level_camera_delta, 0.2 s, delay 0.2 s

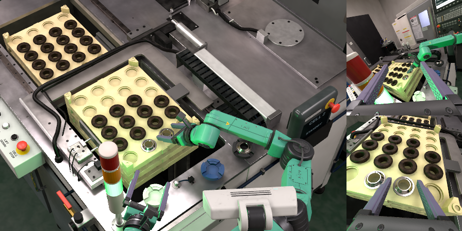R -18 1577 1169, -57 62 54, 69 0 73, 62. L -56 1315 805, 21 12 97, 92 31 -24, 80. Camera 1686, 0 79 62, 100 0 0

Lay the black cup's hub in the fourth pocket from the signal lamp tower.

R565459494500502500500 L500500499500500500500
